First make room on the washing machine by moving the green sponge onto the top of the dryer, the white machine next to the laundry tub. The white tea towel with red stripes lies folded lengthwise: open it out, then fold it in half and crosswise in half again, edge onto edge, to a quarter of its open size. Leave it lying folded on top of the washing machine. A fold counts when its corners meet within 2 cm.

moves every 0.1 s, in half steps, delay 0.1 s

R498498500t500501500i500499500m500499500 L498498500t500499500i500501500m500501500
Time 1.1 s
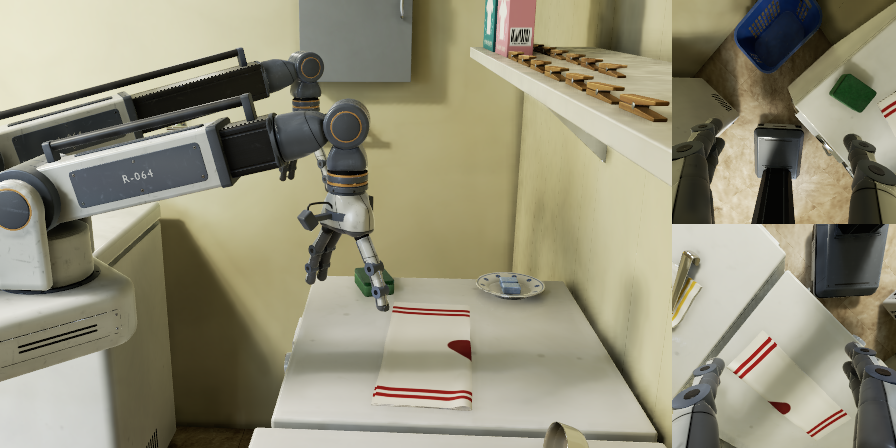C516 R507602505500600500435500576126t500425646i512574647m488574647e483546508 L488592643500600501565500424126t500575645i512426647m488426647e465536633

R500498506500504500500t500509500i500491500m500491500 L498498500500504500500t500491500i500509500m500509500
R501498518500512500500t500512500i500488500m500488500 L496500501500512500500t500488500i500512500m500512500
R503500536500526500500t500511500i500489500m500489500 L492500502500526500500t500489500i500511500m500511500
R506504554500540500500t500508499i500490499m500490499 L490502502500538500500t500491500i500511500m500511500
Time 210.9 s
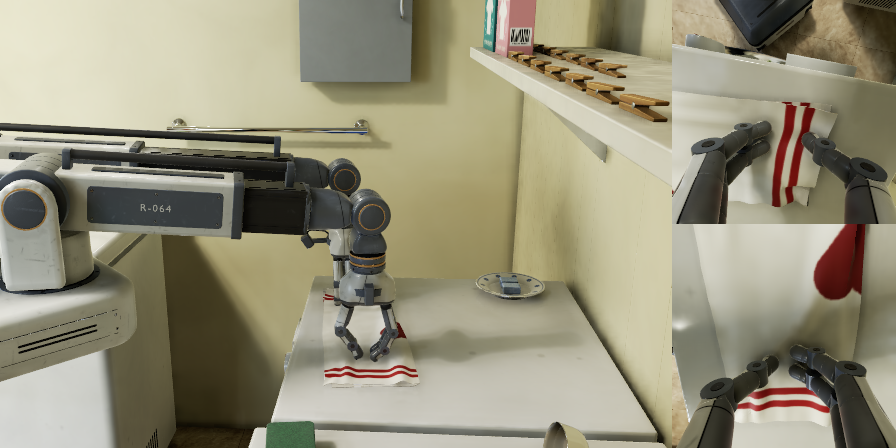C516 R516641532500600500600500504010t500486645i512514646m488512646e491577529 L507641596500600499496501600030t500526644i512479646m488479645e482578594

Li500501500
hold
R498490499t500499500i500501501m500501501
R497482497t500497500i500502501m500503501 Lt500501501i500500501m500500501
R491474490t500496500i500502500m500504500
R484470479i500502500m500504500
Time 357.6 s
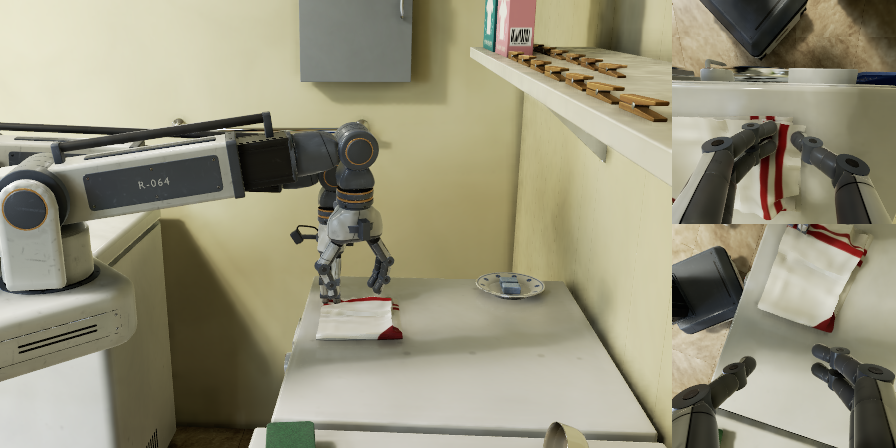C516 R511614538500600509592497538060t500461645i512538646m488538647e486556529 L501640592499600495511505599014t500516646i512484647m488485647e477577594

L498508500
L498506500
hold
L498506499i500501499
Lm500501499
hold
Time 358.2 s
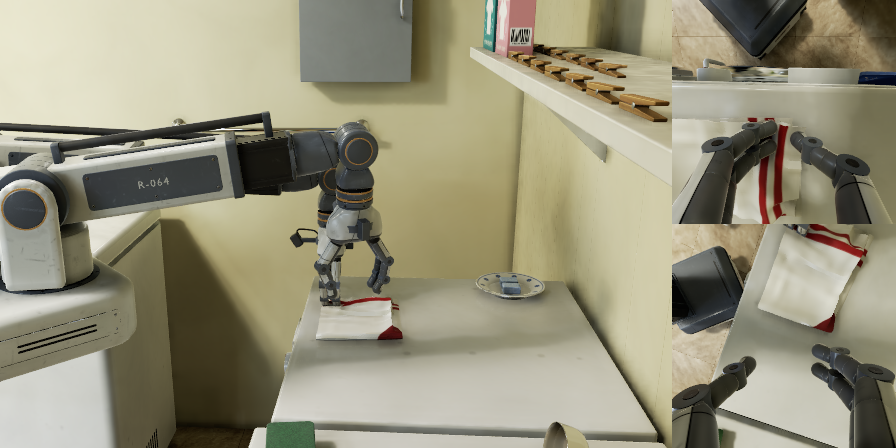C516 R511614538500600509592497538060t500461645i512538646m488538647e486556529 L501640592499600495511505599013t500516645i512485646m488485647e477578593

L498506500
Lt500499500i500501500m500502500
L498506499t500498500m500501500
L497504495t500495498i500503499m500503499
L496504493t500493497i500505498m500505498
L498504492
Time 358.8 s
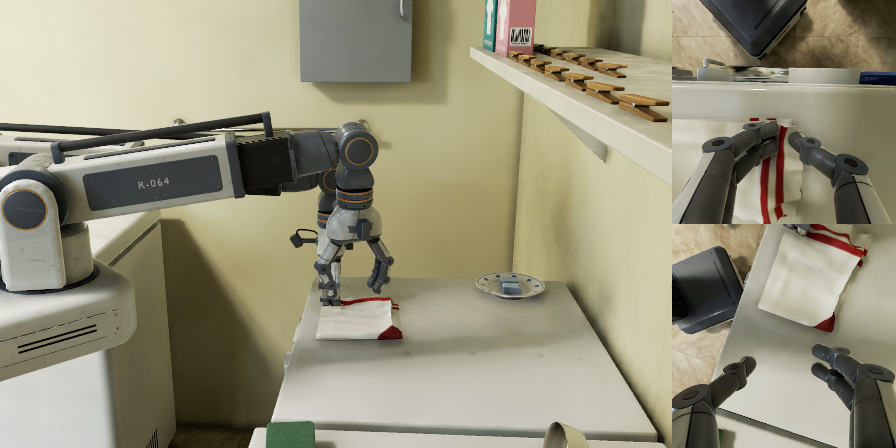C516 R511614538500600509592497538060t500461645i512538646m488538647e486556529 L501641592499600495511505599006t500511643i512488645m488488645e477578593

L498502492m500504499
L497500495i500502500
L497500495m500502500
hold
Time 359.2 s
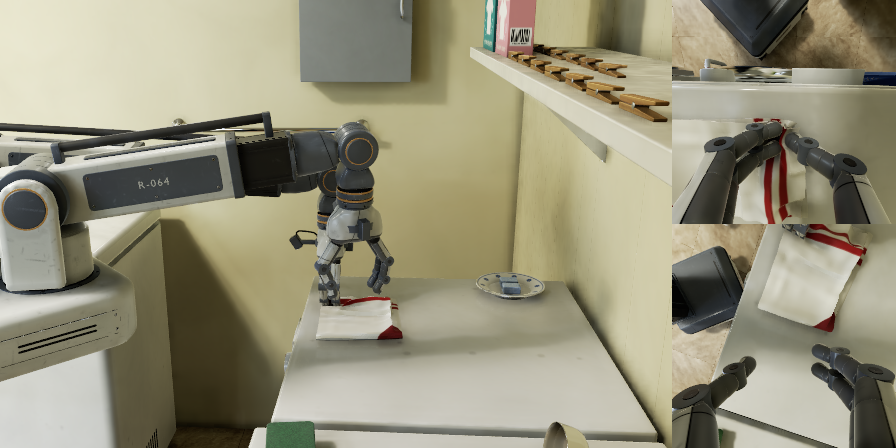C516 R511614538500600509592497538060t500461645i512538646m488538647e486556529 L501641591499600495511505599002t500510643i512490644m488490644e477578592

Lt500497500i500502500
hold
Lm500502500
Lt500496499
Li500502500m500503500
L498500499
L498496499
L498494500t500499500i500501500m500501500
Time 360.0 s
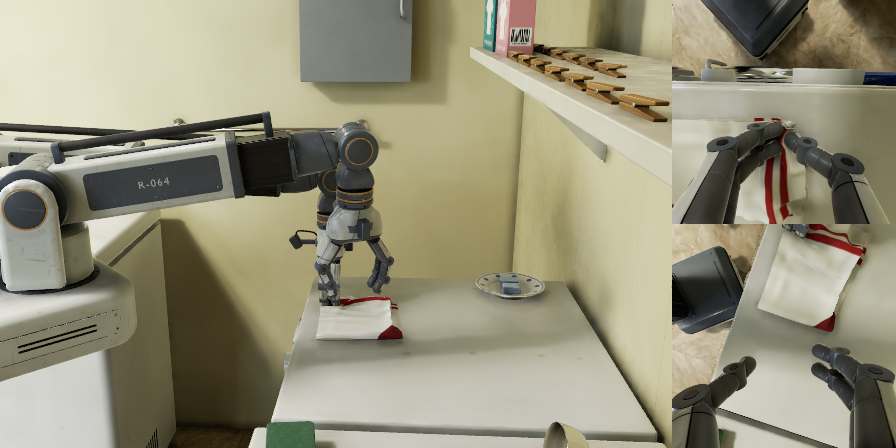C516 R511614538500600509592497538060t500461645i512538646m488538647e486556529 L501640591499600495511505599001t500509644i512491645m488491645e477578592

L499494502t500503501i500498501m500498501
L499488504t500512502i500489501m500489501
L499482504t500506502i500495501m500495501
L500474506t500512501i500489501m500489501
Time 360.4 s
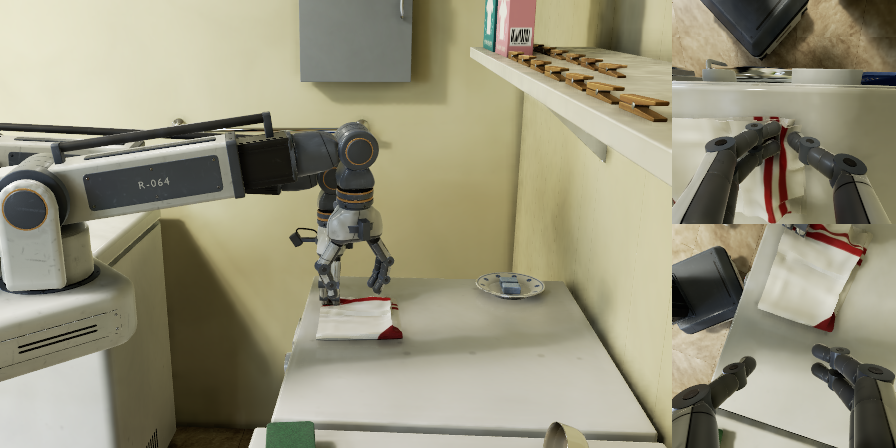C516 R511614538500600509592497538060t500461645i512538646m488538647e486556529 L501639591499600495511505599011t500515645i512486646m488486646e477577592

L498468509t500504500i500497500m500497500
L494464510t500510500i500490500m500490500
L486466510t500504500i500498500m500498500
L481474507t500509500i500490500m500490500
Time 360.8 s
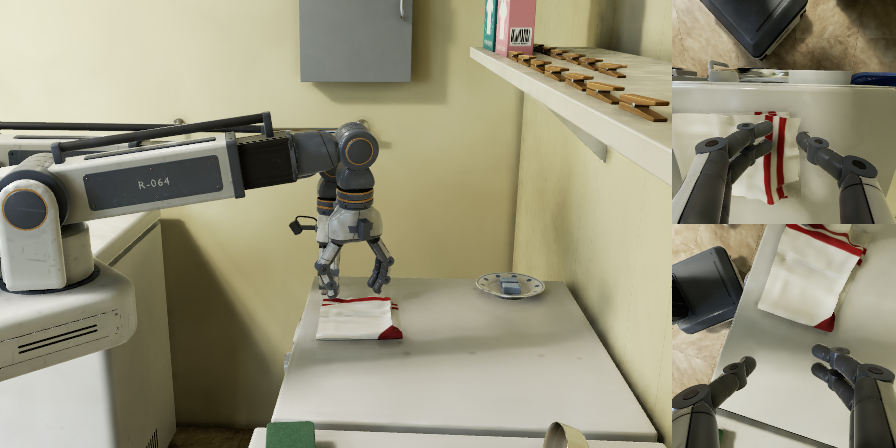C516 R511614538500600509592497538060t500461645i512538646m488538647e486556529 L500632593499600495511505599030t500525646i512477647m488477647e476571594

L483482504t500514500i500485500m500485500
L488488503i500485500m500485500
Lt500509500
L496496501
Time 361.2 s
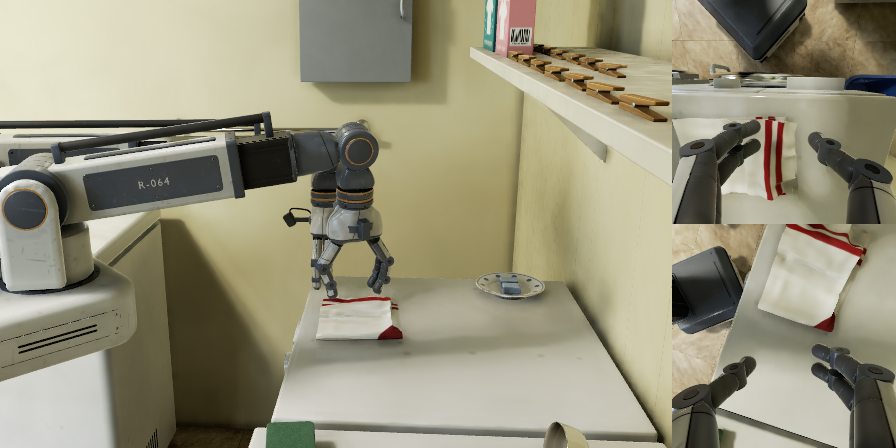C516 R511614538500600509592497538060t500461645i512538646m488538647e486556529 L498630594499600495511505599054t500537646i512465647m488465647e474569594

hold
hold
L500498506497504495500
L499498513494508491500
L500498525488514485500
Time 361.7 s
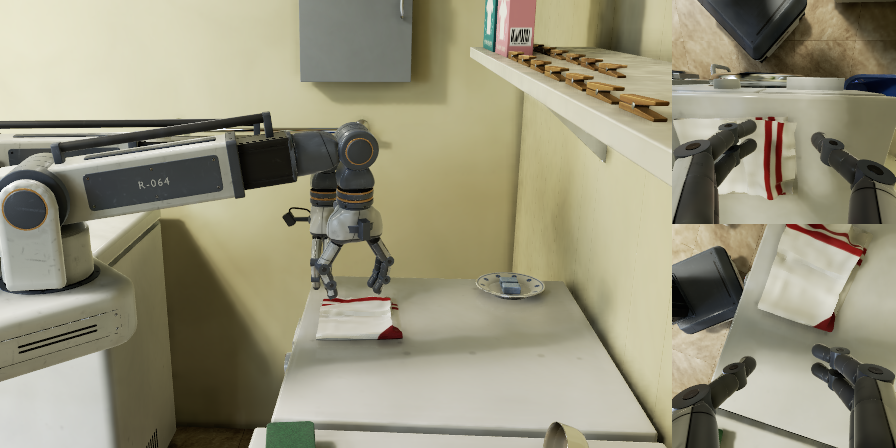C516 R511614538500600509592497538060t500461645i512538646m488538647e486556529 L498630594500600494512506599059t500539646i512462647m488462647e473569595

L502496532484520479500
L502498539481522476500
L502498539481522476500
L502498539481522476500
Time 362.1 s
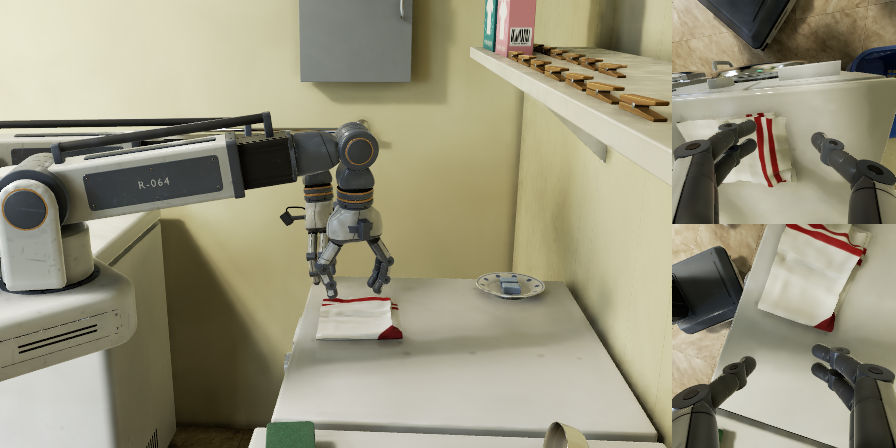C516 R511614538500600509592497538060t500461645i512538646m488538647e486556529 L499630601513597481528515595059t500539646i512462647m488462647e465571609

L504500538481524476500
L504500538481524476500
L504500538481522476500
L504498538481522476500
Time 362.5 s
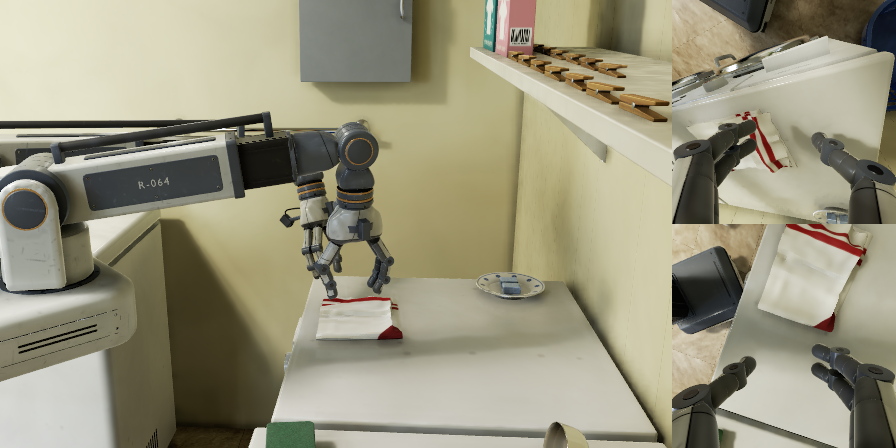C516 R511614538500600509592497538060t500461645i512538646m488538647e486556529 L500630609525591465547520586059t500539646i512462647m488462647e461575624

L504498538481524476500
L503500536481524476500
L503500534484522477500
L501500529487516483500
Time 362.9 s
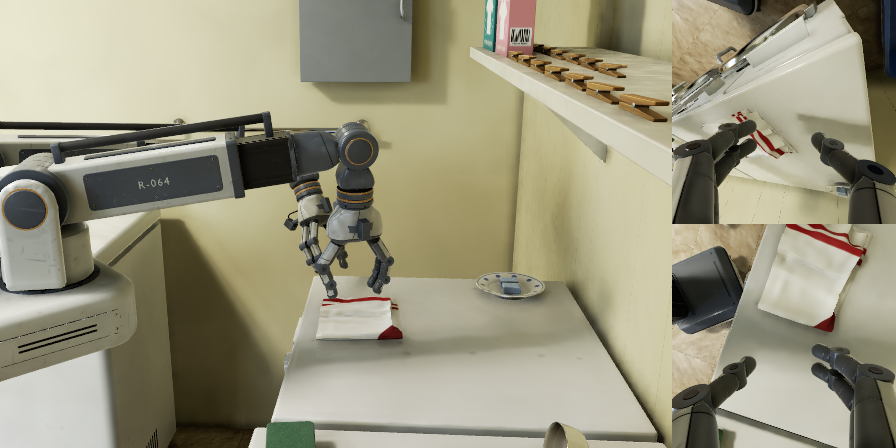C516 R511614538500600509592497538060t500461645i512538646m488538647e486556529 L501630615531581451562521575059t500539646i512462647m488462647e459579635

L501498520491510488500
L500498508494506493500
hold
hold
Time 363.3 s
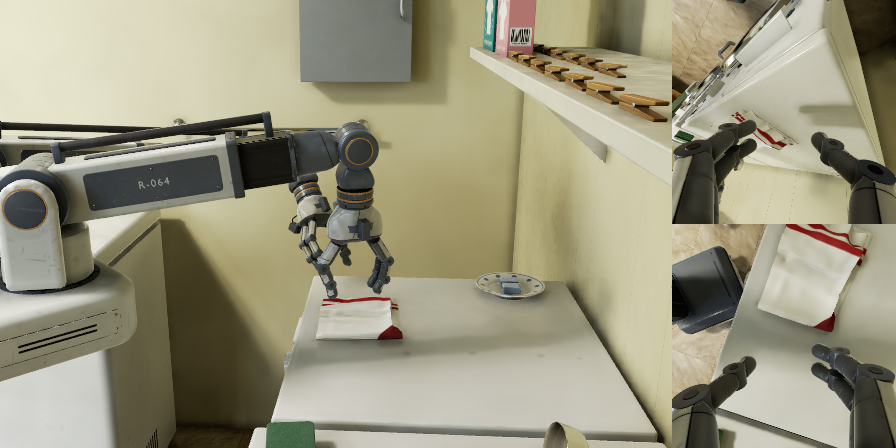C516 R511614538500600509592497538060t500461645i512538646m488538647e486556529 L502630619534574443571520568059t500539646i512462647m488462647e459583643

hold
R497496497t500492500i500508500m500509500 L495492503502500501500t500508500i500492500m500492500
R496492491t500483500i500517500m500517500 L490486509505498503500t500517500i500483500m500483500
R494488485t500475500i500524500m500524500 L481476515507498502500t500522500i500476500m500476500
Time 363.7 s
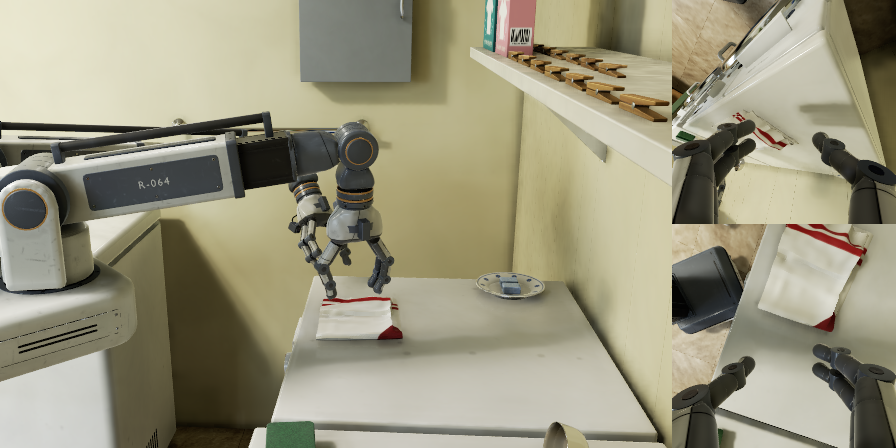C516 R511614537500600509592497538073t500454645i512544647m488545647e486556528 L501629620534576444570520568072t500545646i512456647m488456647e458581643

R493486481t500482500i500520500m500520500 L476470519507498504500t500520500i500480500m500480500
R491484480t500489500 L473466523510496506500
R491482480t500495500 L473464523510496506500
R492482477 L473462523510496508500
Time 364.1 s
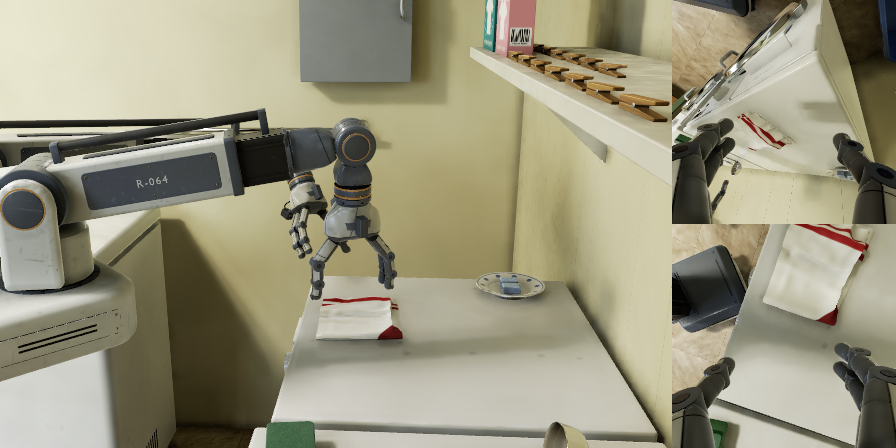C516 R509612533500600509592497538110t500436646i512563647m488564647e485554526 L497624624532579449568518571110t500564646i512437647m488437647e455576644

R492484477t500499500 L473462525512496507500
R492484477 L473462525512496507500
R490482478 L471464526510498506500
R492482477 L471464526510496506500
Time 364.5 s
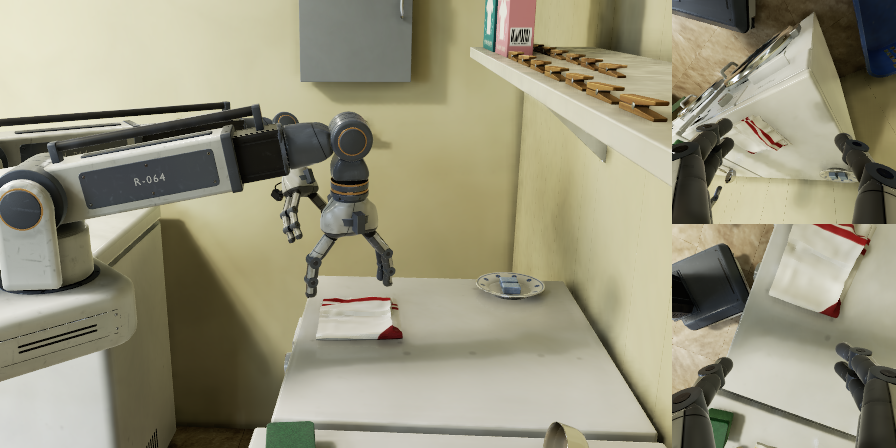C516 R508609529500600509592497538113t500434646i512564647m488564647e484552522 L491617630529585456565516574112t500565646i512436647m488436647e452567644

R492482477 L473464523512496505500
R492484477 L474464521512496507500
R491486480 L477466522510498506500
R494488485 L480474518507498504500
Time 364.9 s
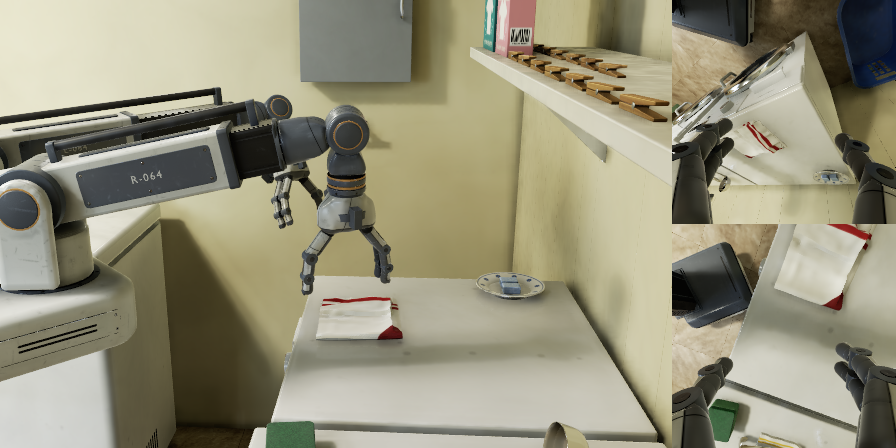C516 R507606524500600509592497538113t500434646i512564647m488564647e483550518 L486610635527589464563512577112t500565646i512436647m488436647e448559645

R496490491 L486482512505498503500
hold
L496496501
hold
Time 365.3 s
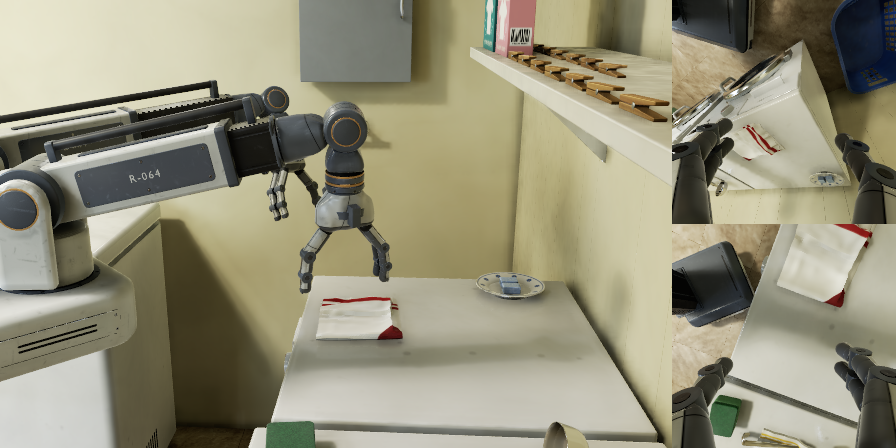C516 R506604522500600509592497538113t500434646i512564647m488564647e482548517 L484607637526591467562511578112t500565646i512436647m488436647e446555645

hold
hold
hold
hold
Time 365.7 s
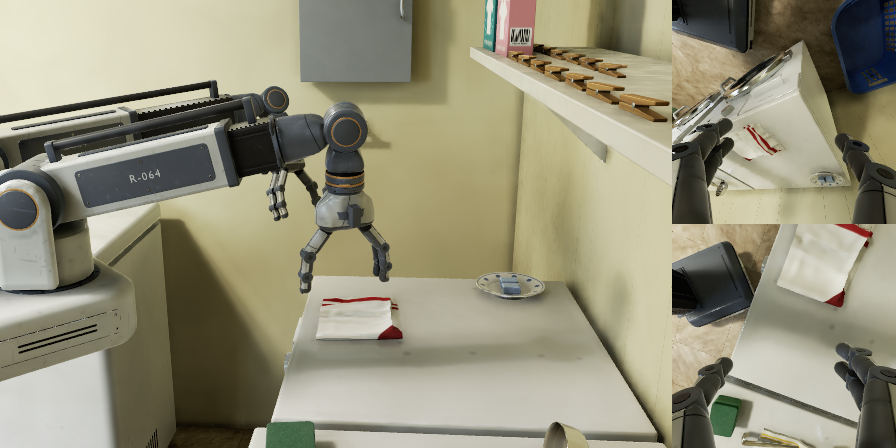C516 R506604522500600509592497538113t500434646i512564647m488564647e482548517 L484607637526591466562511578112t500565646i512436647m488436647e446555645

R498498500
hold
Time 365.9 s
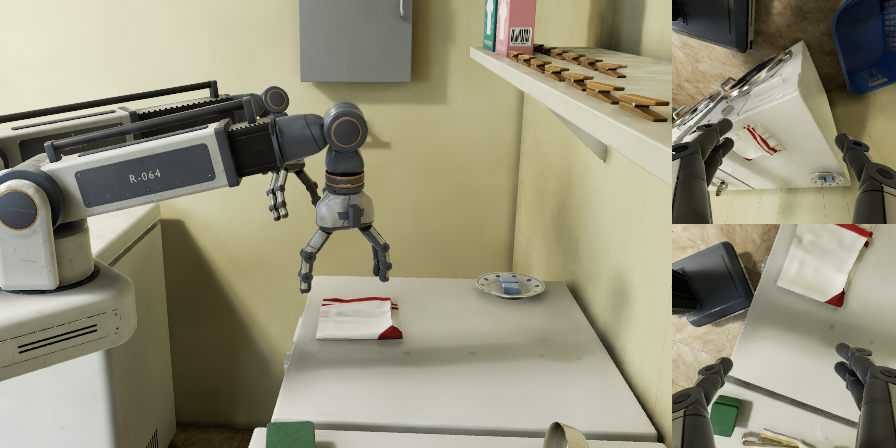C516 R506604522500600509592497538113t500434646i512564647m488564647e482548517 L484607637526591466562511578112t500565646i512436647m488436647e446555645

hold
hold
hold
hold
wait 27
done
